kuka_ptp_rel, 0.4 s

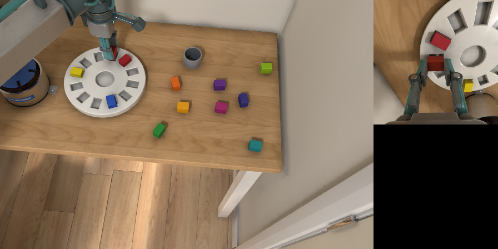R joints 31 89 142 219 0 -89 66, 751 -426 51, 0 -1 -100, -99 13 0, 29. Torso joints 605. Base. Camera 185 -641 801, 43 -1 -90, 7 -100 4

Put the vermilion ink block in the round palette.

PTP_REL {A1 -0.02, A2 -0.66, A3 0.3, A4 0.0, A5 0.00, A6 0.66, A7 0.03}
GRIP(19.7)
